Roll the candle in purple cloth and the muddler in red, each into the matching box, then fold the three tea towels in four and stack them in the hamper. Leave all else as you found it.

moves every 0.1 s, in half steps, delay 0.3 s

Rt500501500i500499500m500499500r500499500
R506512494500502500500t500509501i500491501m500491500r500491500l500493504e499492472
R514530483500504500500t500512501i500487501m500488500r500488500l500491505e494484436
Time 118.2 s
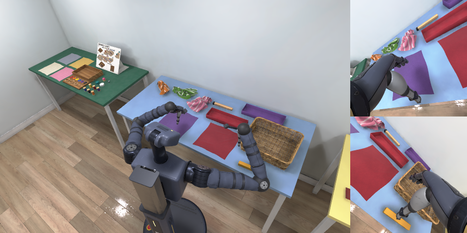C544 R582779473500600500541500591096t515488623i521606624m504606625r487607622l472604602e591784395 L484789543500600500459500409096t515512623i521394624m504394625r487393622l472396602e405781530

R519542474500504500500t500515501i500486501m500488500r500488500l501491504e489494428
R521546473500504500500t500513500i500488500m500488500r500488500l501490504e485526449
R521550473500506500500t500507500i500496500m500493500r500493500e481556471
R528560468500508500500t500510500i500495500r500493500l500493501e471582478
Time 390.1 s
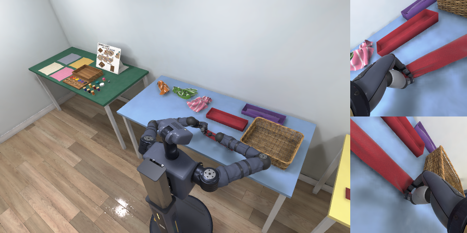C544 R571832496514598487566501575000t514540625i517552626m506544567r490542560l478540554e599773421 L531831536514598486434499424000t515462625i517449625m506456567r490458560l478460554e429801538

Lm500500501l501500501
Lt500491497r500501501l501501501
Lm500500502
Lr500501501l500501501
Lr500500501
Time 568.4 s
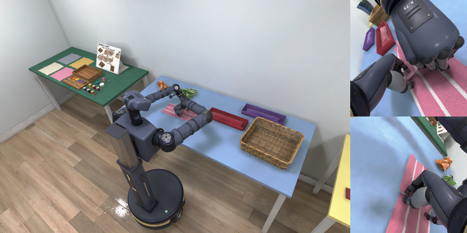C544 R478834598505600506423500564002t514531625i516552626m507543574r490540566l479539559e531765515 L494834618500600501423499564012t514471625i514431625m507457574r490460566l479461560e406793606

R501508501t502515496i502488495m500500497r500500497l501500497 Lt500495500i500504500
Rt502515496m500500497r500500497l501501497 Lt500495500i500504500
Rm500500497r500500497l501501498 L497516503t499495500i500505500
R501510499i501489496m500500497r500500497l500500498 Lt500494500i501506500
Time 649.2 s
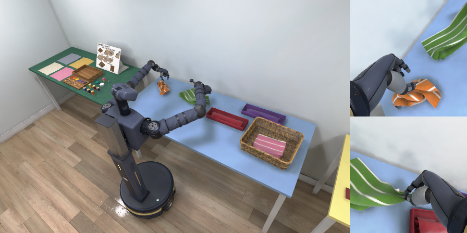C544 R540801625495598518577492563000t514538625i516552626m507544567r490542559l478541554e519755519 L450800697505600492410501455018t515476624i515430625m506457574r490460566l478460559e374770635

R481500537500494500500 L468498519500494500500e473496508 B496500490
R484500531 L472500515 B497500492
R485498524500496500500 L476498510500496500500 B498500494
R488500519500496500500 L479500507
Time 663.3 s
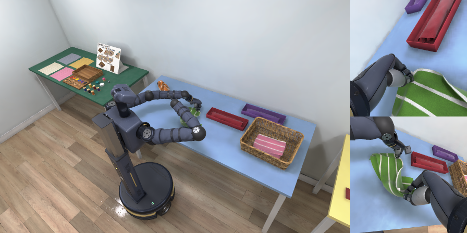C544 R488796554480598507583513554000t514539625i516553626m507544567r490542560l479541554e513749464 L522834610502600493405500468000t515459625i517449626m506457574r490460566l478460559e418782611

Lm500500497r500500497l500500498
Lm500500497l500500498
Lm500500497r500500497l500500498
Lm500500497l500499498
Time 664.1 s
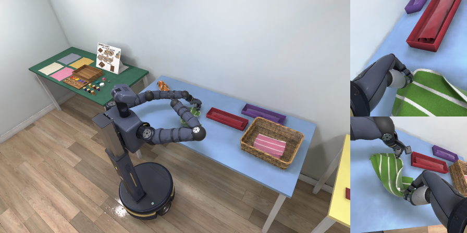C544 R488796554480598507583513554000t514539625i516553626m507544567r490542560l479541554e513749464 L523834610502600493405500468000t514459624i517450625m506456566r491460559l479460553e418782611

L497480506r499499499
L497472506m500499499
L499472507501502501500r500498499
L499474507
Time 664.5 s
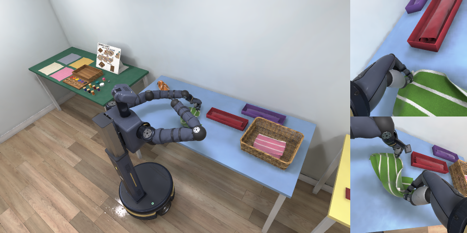C544 R489796554479598507583514554000t514539625i516553626m507544567r490542560l479541554e513749464 L522833611502600493405499468000t514459624i517450625m506456563r490459557l478459551e418781612

L499478504
L499482504i502511496
hold
L499498501
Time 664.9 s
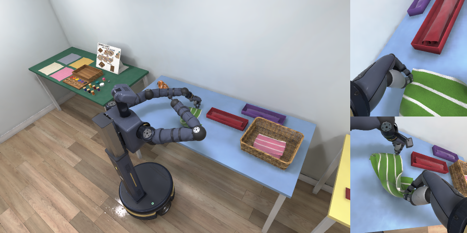C544 R489796554479598507583514554000t514539625i516553626m507544567r490542560l479541554e513749464 L522827613501600494405499469000t513459624i517449625m506455563r490457556l478458551e418778612

Lt502490497i501509497
Lm500500501r500500501
Ll500500501
Lt502491497i501507497m500500502r500501501l500501501
Lm500501502r500501502l501501502
Lt502496499i500502499m500501503r500501503l501501502
Lt502497500i500499501m500501505r500501505l501501504
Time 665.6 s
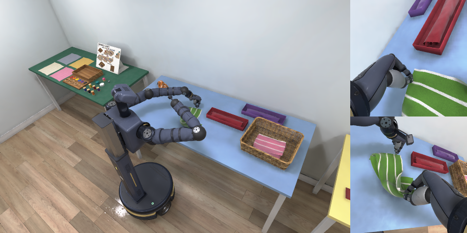C544 R489796554479598507583514554000t514539625i516553626m507544567r490542560l479541554e513749464 L522826613501600494405499469000t513459625i517450625m506455564r490457557l478458551e418777613

Lm500500506r500501505l500501504
Lt502492498i501503499m500500505r500501504l500501504
Lt502486495i502512496m500500499r500500499l500500499
Lm500500497r500500497
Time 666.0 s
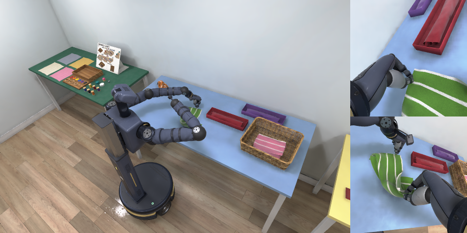C544 R489796554479598507583514554000t514539625i516553626m507544567r490542560l479541554e513749464 L522826613501600494405499469000t514461625i517450625m506456567r490459560l479460554e418777613

Lt502489496i501511496
Lt502491497i501508497m500500497r500500497l501499498
Lt502496499i500502499m500500498r500499499l500499499
Lt502497499i500499500m500500502r500500502l500500501
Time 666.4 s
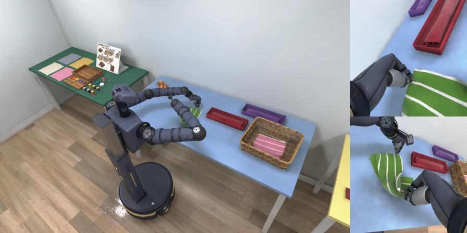C544 R489796554479598507583514554000t514539625i516553626m507544567r490542560l479541554e513749464 L522826613501600494405499469000t514458625i517449626m506456569r490459562l478460556e418777613

Lt502497499m500500505r500500504l500501503
Lm500500505r500501504l501501504
Lm500500504r500500503
Lr500500502l500500502
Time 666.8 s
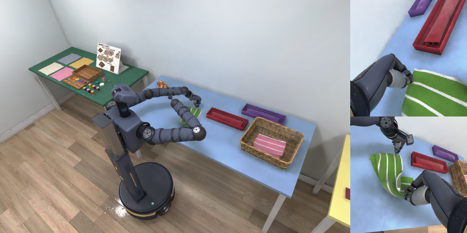C544 R489796554479598507583514554000t514539625i516553626m507544567r490542560l479541554e513749464 L522826613501600494405499469000t514461625i517450625m506456569r490459561l478460555e418777613

hold
Lm500500501r500500501
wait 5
L500502494t501497500
L498506490501500501500t501505500i499490502
L498510487t501516500i498480502
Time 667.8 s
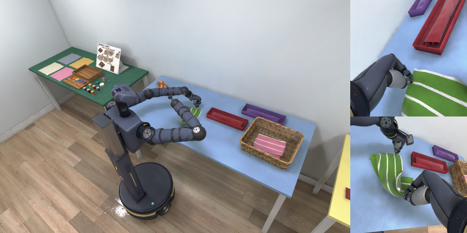C544 R489796554479598507583514554000t514539625i516553626m507544567r490542560l479541554e513749464 L522826613501600494405499469000t514461625i517450625m506457574r490459566l479461559e418777613

L500512486501502501500t501522499i498473501
L500510486504502501500i499477499
L500508489t500510499i499489498
Li500497499
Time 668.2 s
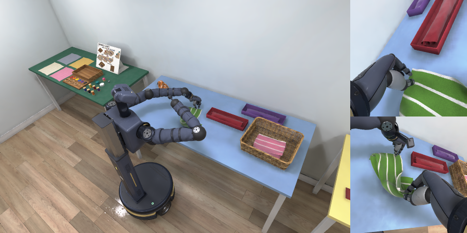C544 R489796554479598507583514554000t514539625i516553626m507544567r490542560l479541554e513749464 L522827611500600494405498469009t515471625i516438627m506457574r490459566l479461559e418778613

L499500499
hold
hold
L500510500
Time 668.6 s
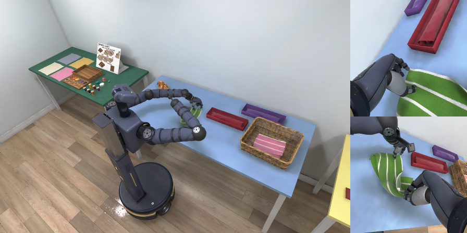C544 R489796554479598507583514554000t514539625i516553626m507544567r490542560l479541554e513749464 L522829609500600496405499470030t515484624i515422626m506457574r490459566l479461559e418779612

L499522499
L499526499
L500522500
L500514500
L499506499
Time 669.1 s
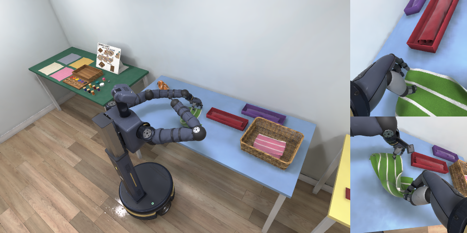C544 R489796554479598507583514554000t514539625i516553626m507544567r490542560l479541554e513749464 L522831609500600496405498470030t515485624i515422626m506457574r490459566l479461559e418780612

hold
hold
hold
L500504500
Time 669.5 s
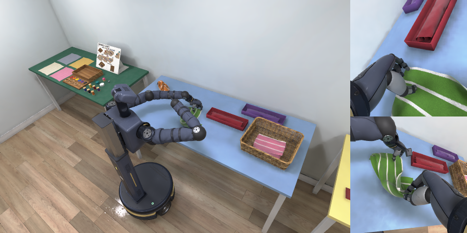C544 R489796554479598507583514554000t514539625i516553626m507544567r490542560l479541554e513749464 L522834609500600496405499470030t515485624i515422626m506457574r490459566l479461559e418781612

L500506500
hold
L500508500
L500510500
hold
Li500499500
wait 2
Li500499500
Lt501496500i500504500
Lt500495500
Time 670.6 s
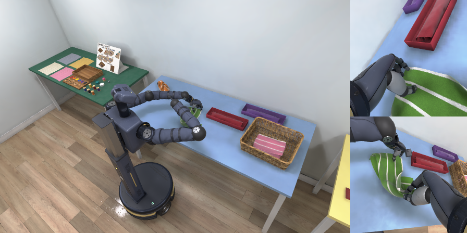C544 R488796554480598507583514554000t514539625i516553626m507544567r490542560l479541554e513749464 L522834609501600496405500470030t514485624i515422625m506457574r490459566l479461559e418782612

L497510500
Lt500496500i500505500
Lt500496500
Lt500496500i500505500
L500512500t500496500i500505500
Lt500496500
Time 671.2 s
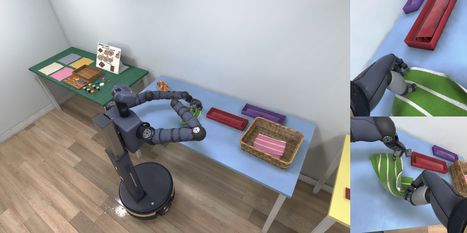C544 R489796554480598507583514554000t514539625i516553626m507544567r490542560l479541554e513749464 L522834609501600496405500470024t515480624i515425625m506457574r490459566l479461559e418782612

Lt500495500i500505500
Li501505500
L499512501t501495500i501505500
Lt500495500i500505500
Lt500495500i500505500
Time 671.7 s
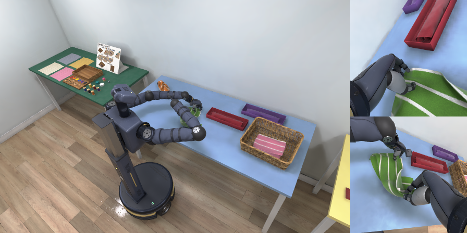C544 R488796554480598507583513554000t514539625i516553626m507544567r490542560l479541554e513749464 L522834609501600496405499470019t515476625i514429625m507457574r490459566l479461559e418782611

L499514501t500495500i500505500
Lt500495500i500505500
Lt500494500i501505500
Lt500494500i501505500
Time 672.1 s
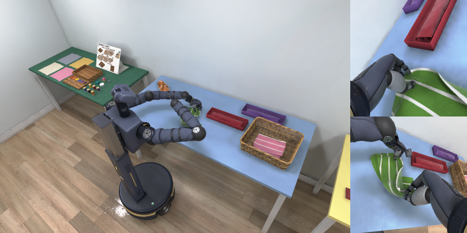C544 R488796554480598507583513554000t514539625i516553626m507544567r490542560l479541554e513749464 L522834609500600496405499470011t515472625i515434625m507457574r490459566l479461559e418782611

Lt500494500i501505500
L500516500t500494499i500505500
Lt500494499i500505500
Lt500494500i500505500
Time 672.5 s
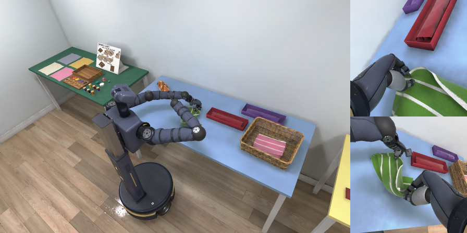C544 R488796554480598507583513554000t514539625i516553626m507544567r490542560l479541554e513749464 L522834609500600496405499470003t515466625i516439626m507457574r490459566l479461559e418782611

L497514500i501506500
Lt500494500i500501500
L497514500t500493499
Lt500495499i501506499
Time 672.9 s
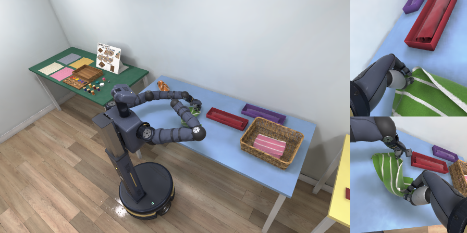C544 R488796554480598507583513554000t514539625i516553626m507544567r490542560l479541554e513749464 L522834609501600496405500470000t515461625i516444626m506457574r490459566l479461559e418782611

L499514501t501493497i502511497m500500499r500500499
Lt501489495i503516495m500500497r500500497l500500497
L499512501t501487495i503516495l501500497
Lm500500497r500500497
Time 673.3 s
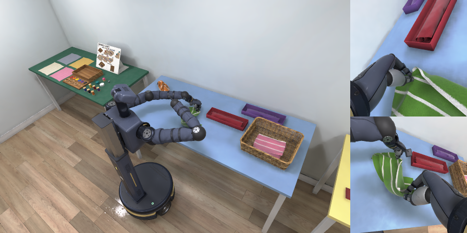C544 R488796554480598507583513554000t514539625i516553626m507544567r490542560l479541554e513749464 L522834609501600496405500470000t515458626i516443627m506457574r490459566l479461559e418782612

Lm500500497r499500497l501499498
Lm500500497l500500498
Lm500500497r500500497l500500498
Lm500500497l500500498
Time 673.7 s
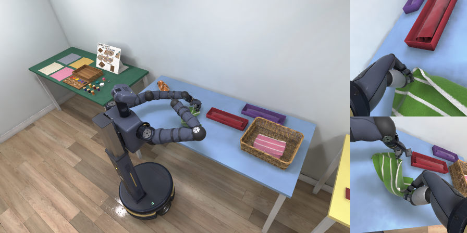C544 R489796554480598507583514554000t514539625i516553626m507544567r490542560l479541554e513749464 L522834609500600496405499470000t516460625i518447626m506456571r491460562l479461556e418782612

L500500500500500500500m500500497r500499497l500499498
L497496500m500500497l500499498
L496488501500502500500m500500497
L493476502m500499498r500499499l500499499
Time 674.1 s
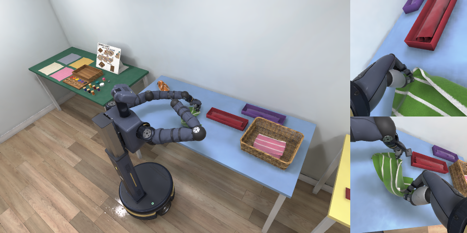C544 R489796554480598507583514554000t514539625i516553626m507544567r490542560l479541554e513749464 L522834609500600496405499470000t516460625i518447626m507456567r490460559l479460554e418782612

L493466502l500499499
L493466502m500499499r500499499
L494472503500500503500r500499499
L497484503
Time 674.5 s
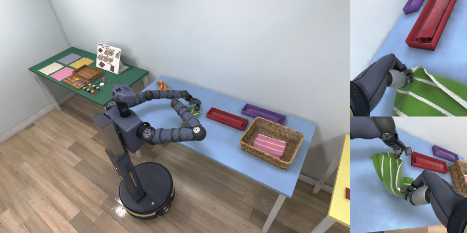C544 R489796554479598507583514554000t514539625i516553626m507544567r490542560l479541554e513749464 L521832610500600496404499471000t516460625i518447626m507456563r490459557l478459552e417781613

L500494500
hold
hold
hold
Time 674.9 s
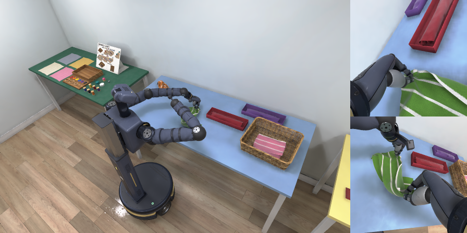C544 R489796554479598507583514554000t514539625i516553626m507544567r490542560l479541554e513749464 L520826610499600496404498471000t515460625i518448626m507455562r490457556l478458551e417778614

hold
hold
hold
hold
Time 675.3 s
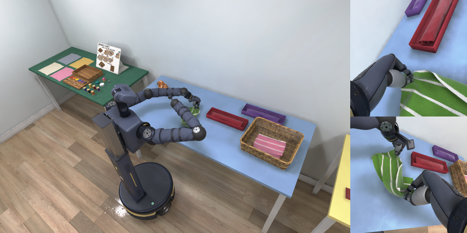C544 R489796554479598507583514554000t514539625i516553626m507544567r490542560l479541554e513749464 L520826610499600496404498471000t514460625i518449626m507455562r490457556l478458551e417778614

Lt503485495
hold
hold
hold
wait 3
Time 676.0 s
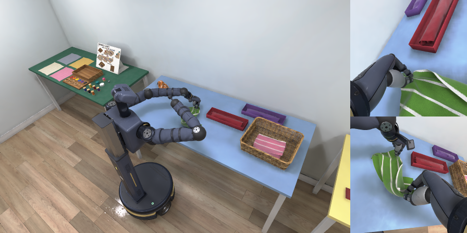C544 R489796554479598507583514554000t514539625i516553626m507544567r490542560l479541554e513749464 L520826610499600496404498471000t513460625i518449626m507455562r490457556l478458551e417778614

hold
hold
hold
hold
hold
hold
Li501512496
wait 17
R503496503 L492486506500496497500
R507494507500500497500 L486474512500492497500
R509490508501500496500 L482466516500490497500
R510490510501500496500 L479462516500490497500
R514488511501500496500 L476458519500490497500
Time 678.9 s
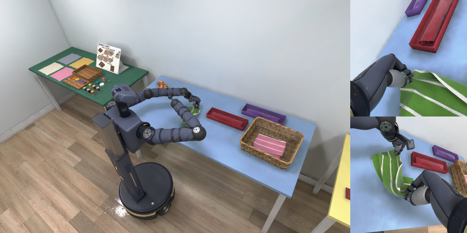C544 R489796555479598507583514554000t514539625i516553626m507544567r490542560l479541554e513749464 L519825610500600496405499470000t511459625i519449626m507455562r490457556l478458551e416778615

R514486514501500496500 L475456520500488497500e479472524
R516484518503500494500 L472454523500486497500
R516484521501500493500 L471450525501486496500
R519482524501502493500 L468450528501486496500
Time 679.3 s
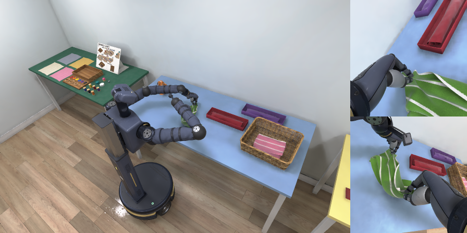C544 R492794557482598508584511554000t514539625i516553626m507544567r490542560l479541554e513748465 L515817614502600497407501463000t511459625i519449626m507455562r490457556l478458551e412774620

R520480525501502493500 L467450529500484497500
R520478528503500494500 L464450532500484497500
R520476531503500494500 L462450530501484496500
R522472535501500493500 L461450532503482497500
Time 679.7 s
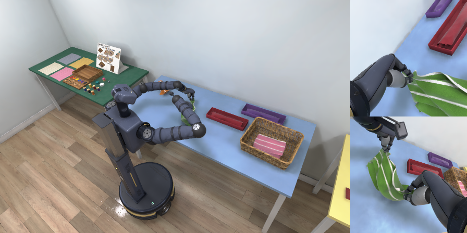C544 R496790561487599509584506554000t514539625i516553626m507544567r490542560l479541554e513747469 L509807619506600498412504453000t511459625i519449626m507455562r490457556l478458551e406769626

R525470541501498493500e496478530 L460448536501480499500
R526468545503498494500 L458450538501480499500
R528466549504500493500 L458450538501482496500e468470516
R528464552503500491500 L458452538501482496500
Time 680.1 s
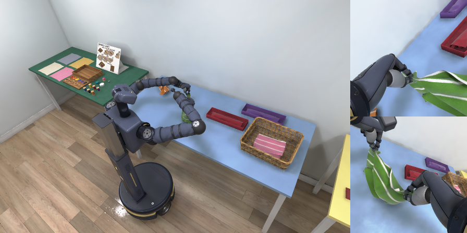C544 R501785568491599510584502554000t514539625i516553626m507544567r490542560l479541554e513744474 L501796626509600500419507442000t511459625i519449626m507455562r490457556l478458551e399764631

R528464552503500491500 L456454540503482497500
R528464552504500493500t501509498i501492498 L455456538501482499500
R528466555503498494500t501508498 L457456536501482499500
R527468553503498494500t501509497 L458458535503480497500
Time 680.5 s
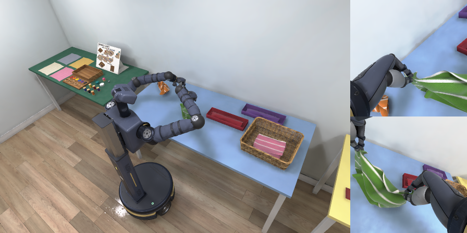C544 R507778578496599511584497554000t514539625i516553626m507544567r490542560l479541554e512740482 L492785635512599502428510431000t511459625i519449626m507455562r490457556l478458551e392758634

R525470552504500493500 L455460535503480497500
R525474549503500491500t502510497i502491497e488484538 L457466533503482497500e469478506
R524476548503500491500i501493498e487484537 L458466532503482497500
R522476546504500493500i501492497m500501499r500500499 L461468529501482499500
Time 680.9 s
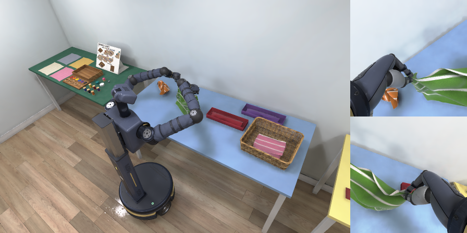C544 R513770590500599513583493555000t514538625i516552626m507544567r490542560l479541554e511738491 L483776643513599505439512422000t512459625i519449626m507455562r490457556l478458551e385754637

R521478545503498494500i501493498 L461470526501484499500
R519480543504498496500t501509498 L465476525503484497500
R518482539504500496500 L467478523504486499500
R516484535501500496500m500499501 L469480520503488500500
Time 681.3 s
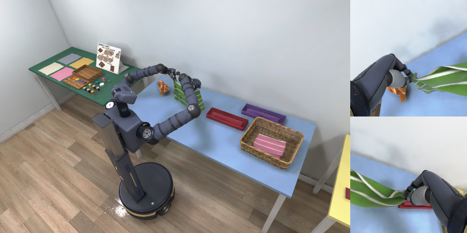C544 R519765600506599515582487555000t514539625i516552626m507544567r490542559l479541554e508735500 L474768650515599509450515415000t512459625i519449626m507455562r490457556l478458551e379750638

R513486529501500496500r500500501 L475484517500490500500
R507492518 L485490510500494500500
hold
hold
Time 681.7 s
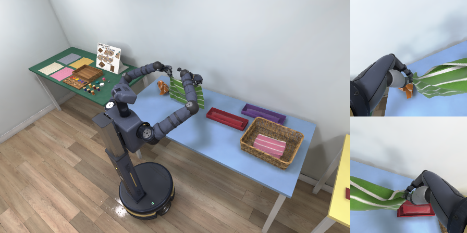C544 R523761609508598516582484556000t514539625i517553626m506544566r490542559l479541554e506734508 L467763655515598512459517410000t512459625i519449626m507455562r490457556l478458551e374749639

L501500499
hold
R500500500
hold
